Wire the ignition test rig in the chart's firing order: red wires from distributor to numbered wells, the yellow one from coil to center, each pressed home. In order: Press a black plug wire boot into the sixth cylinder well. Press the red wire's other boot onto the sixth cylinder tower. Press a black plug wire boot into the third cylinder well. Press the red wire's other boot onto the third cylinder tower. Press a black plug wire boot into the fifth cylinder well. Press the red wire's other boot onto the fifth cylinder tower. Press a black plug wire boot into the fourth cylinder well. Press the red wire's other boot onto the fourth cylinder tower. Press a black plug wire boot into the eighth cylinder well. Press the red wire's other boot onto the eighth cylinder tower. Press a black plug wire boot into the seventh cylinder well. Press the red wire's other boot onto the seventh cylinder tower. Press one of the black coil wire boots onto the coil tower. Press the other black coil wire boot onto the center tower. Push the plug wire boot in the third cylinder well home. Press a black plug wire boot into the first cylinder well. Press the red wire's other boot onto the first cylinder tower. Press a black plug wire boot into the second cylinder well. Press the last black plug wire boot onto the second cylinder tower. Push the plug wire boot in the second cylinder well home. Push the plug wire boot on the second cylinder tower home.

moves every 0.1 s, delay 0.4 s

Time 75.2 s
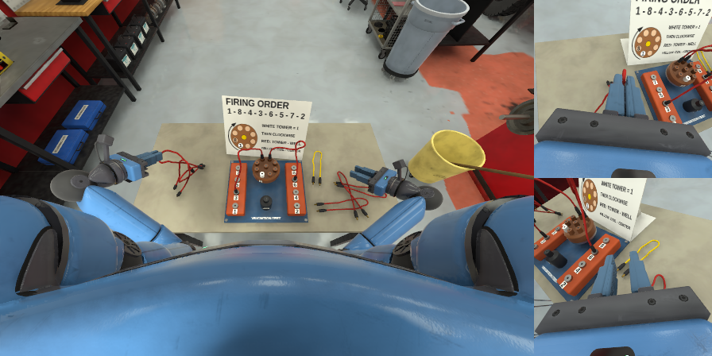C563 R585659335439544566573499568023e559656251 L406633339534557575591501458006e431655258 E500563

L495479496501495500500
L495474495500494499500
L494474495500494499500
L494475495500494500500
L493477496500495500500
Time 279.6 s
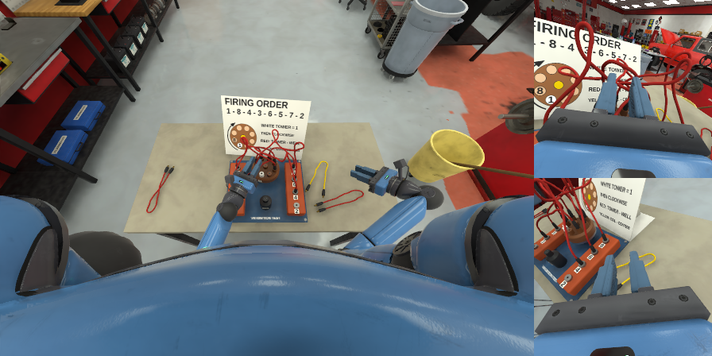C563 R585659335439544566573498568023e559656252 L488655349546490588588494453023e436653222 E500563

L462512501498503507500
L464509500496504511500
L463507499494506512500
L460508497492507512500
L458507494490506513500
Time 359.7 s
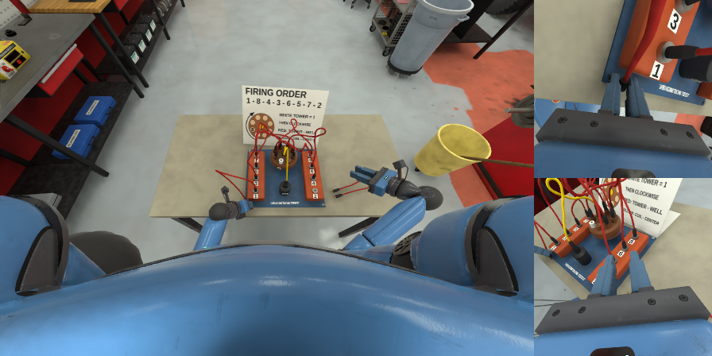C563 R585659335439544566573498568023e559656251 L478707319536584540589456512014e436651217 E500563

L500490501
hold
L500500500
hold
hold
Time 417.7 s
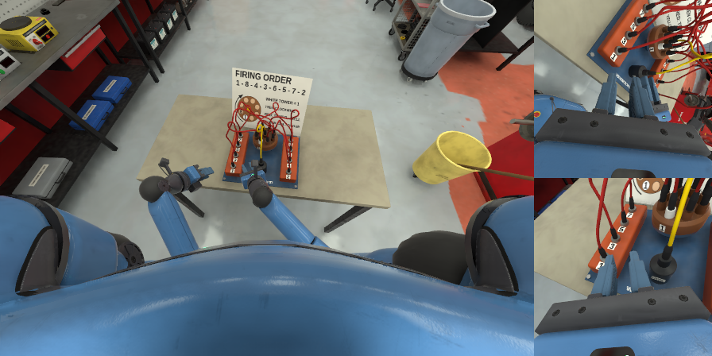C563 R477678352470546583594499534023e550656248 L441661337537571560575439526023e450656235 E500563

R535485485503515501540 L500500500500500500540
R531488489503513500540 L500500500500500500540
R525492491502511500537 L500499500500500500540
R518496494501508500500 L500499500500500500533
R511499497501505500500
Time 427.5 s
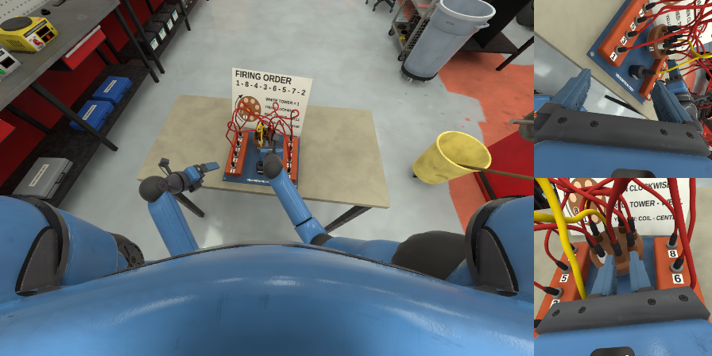C563 R503677384497546589600499504023e543655263 L441661337537571560575439526094e450656236 E500563

R496505512500496500500
R497506510500498500500
R498505508
R499503506
R500502504
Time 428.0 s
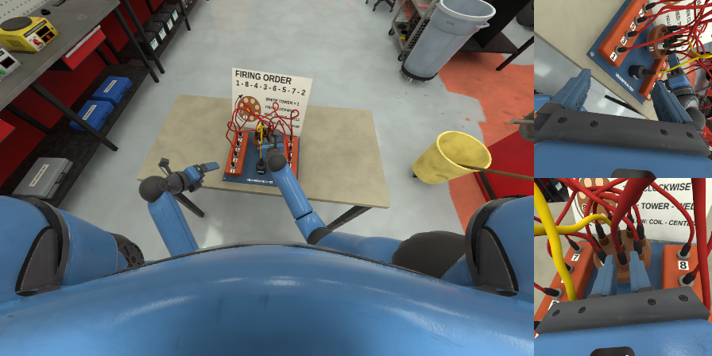C563 R501678391487547587599499516023e542653268 L441661337537571560575439526094e449656235 E500563

R499501503
hold
hold
R500499499500500500477
hold
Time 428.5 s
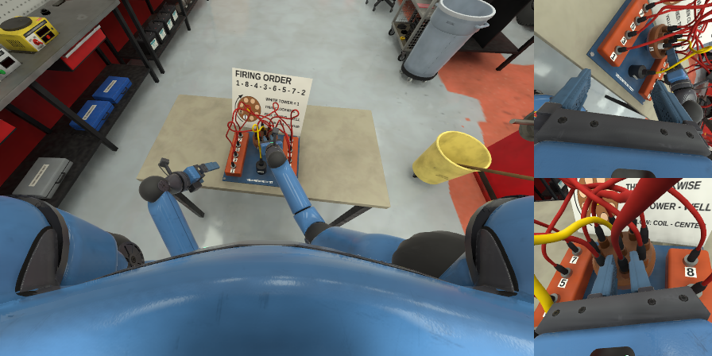C563 R500681395485547587598499517023e541652272 L441661337537571560575439526094e449656236 E500563

hold
hold
hold
hold
hold
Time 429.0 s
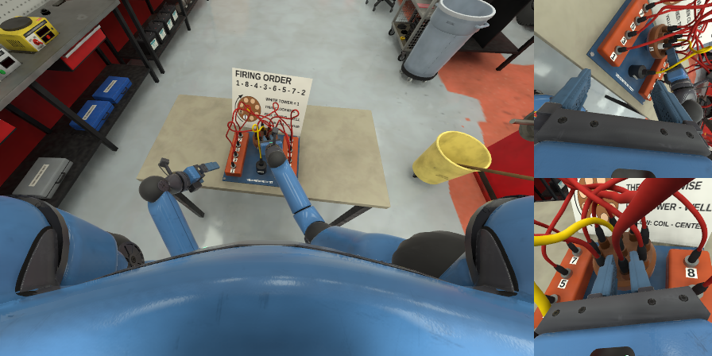C563 R500681395485547587598499517022e541652272 L441661337537571560575439526094e449656236 E500563

hold
R500503500
R500505500
R500508500
R500510500
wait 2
R500509500
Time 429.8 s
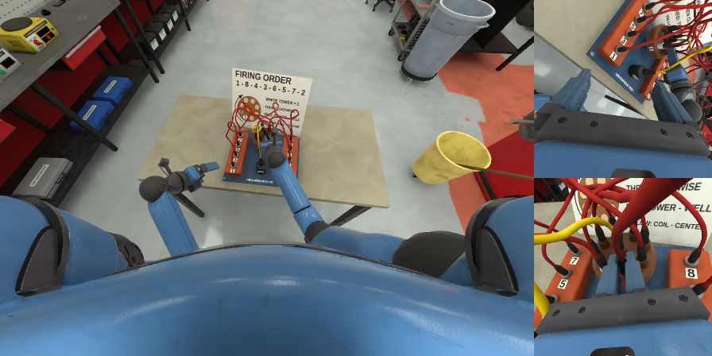C563 R500681396485546588598499517014e541652273 L441661337537571561575439526094e449656236 E500563

hold
R500508500
R500504500
R500499500
R500498500
R500498499500500500515
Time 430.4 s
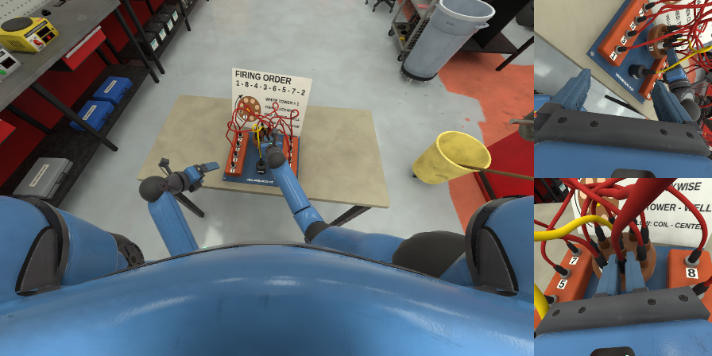C563 R500681396485545588598499517014e541652273 L441661337537571561575439526094e449656236 E500563

R500498499501500500509
hold
hold
hold
hold
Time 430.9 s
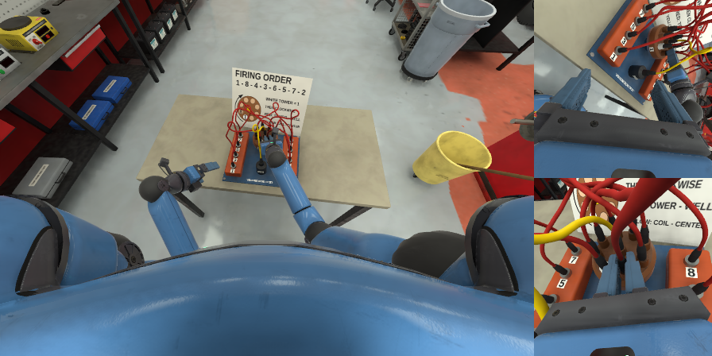C563 R500681395485547587598499517013e541652271 L441661337537571560575439526094e449656235 E500563

R500499499
R502494491500501500500
R504490482500502500500
R505491479500504500500
R505494481501506500500
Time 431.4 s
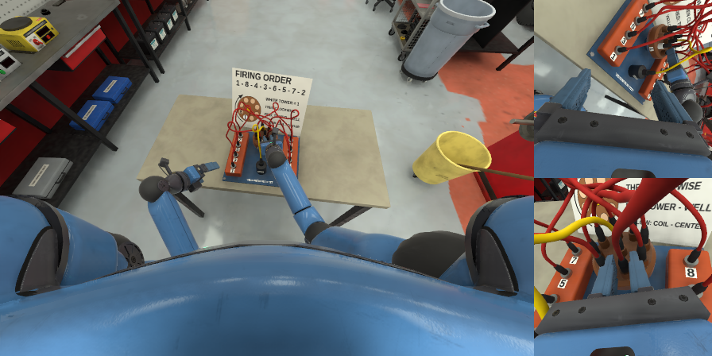C563 R500681395485547587598499517022e541652272 L441661337537571560575439526094e449656235 E500563

R504497485501508500500
R503498488501508500500
R502499494501505500500
hold
hold
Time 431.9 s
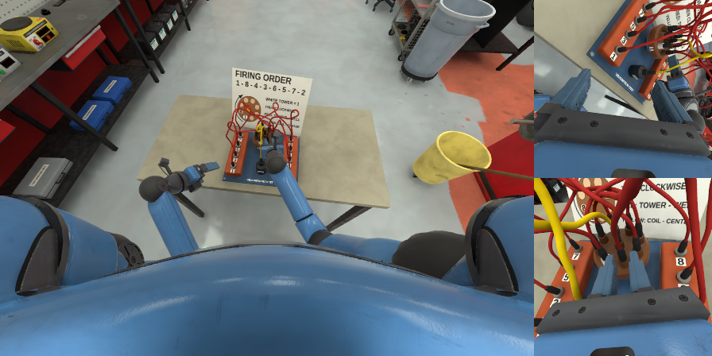C563 R502677387490546588599499512022e543654265 L441661337537571560575439526094e449656236 E500563

hold
R500499490500504500500
R500498479500508500500
R498497471501507500500
R496497467502505500500
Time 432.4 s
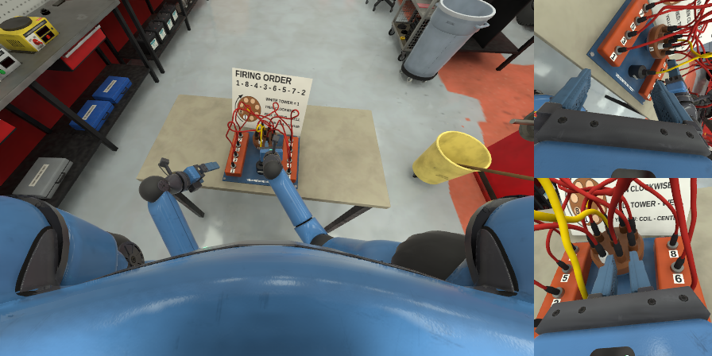C563 R503677383497545589600499504022e543655263 L441661337537571560575439526094e450656236 E500563

R497497462502503500500
R498495459502501500500
R499494458502500500500
R500494458502500500540
R502493461502500500540
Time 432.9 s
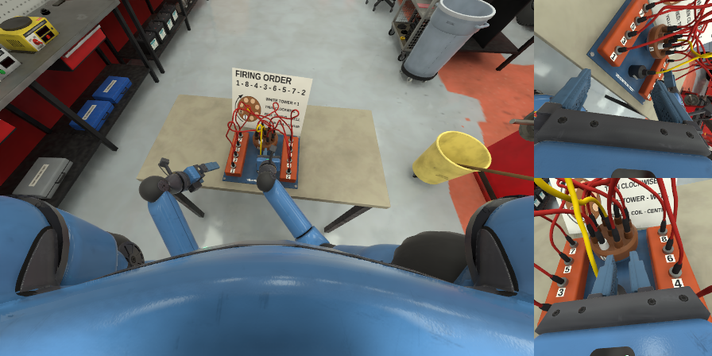C563 R501676369506544590600499494022e545656256 L441661337537571560575439526094e450656236 E500563

R504493466502500499540
R505494474502500499540
R504495482501500500540
R502496490500500500540
R501498496500500500538
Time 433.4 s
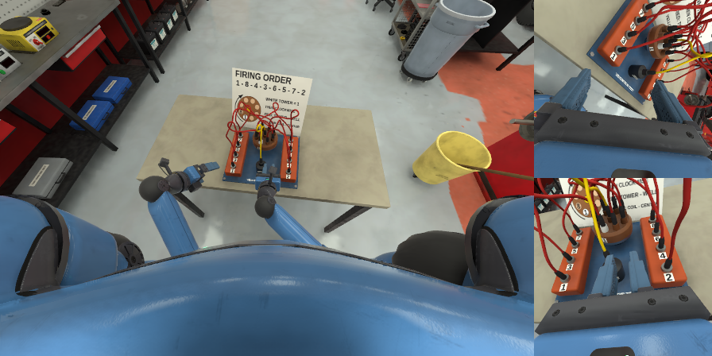C563 R501672347507540591600499493022e556656243 L441661337537571560575439526094e449656236 E500563

hold
hold
hold
hold
hold
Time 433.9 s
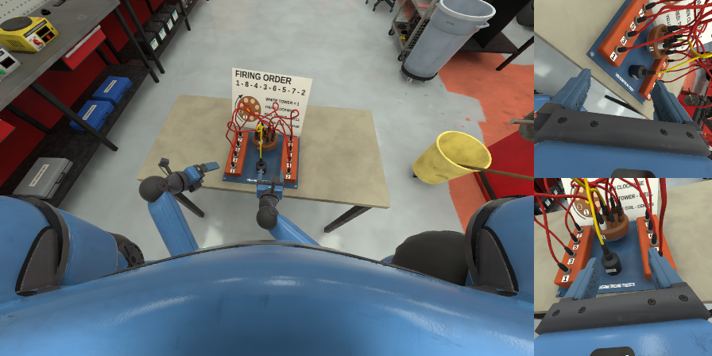C563 R503670340507539592600499493081e562656239 L441661337537571560575439526094e449656236 E500563

hold
hold
hold
hold
R500499500
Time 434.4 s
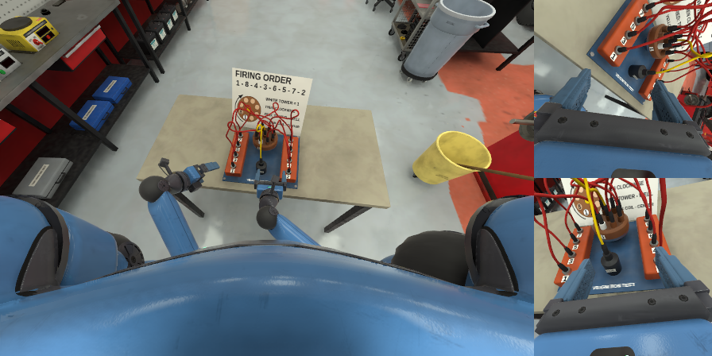C563 R503670340507539592600499493094e562656239 L441661337537571560575439526094e449656236 E500563

hold
hold
hold
hold
hold
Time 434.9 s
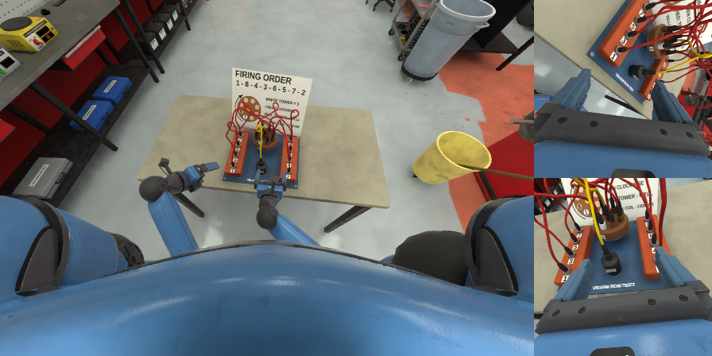C563 R503670340507539592600499493094e562656239 L441661337537571560575439526094e450656236 E500563

done
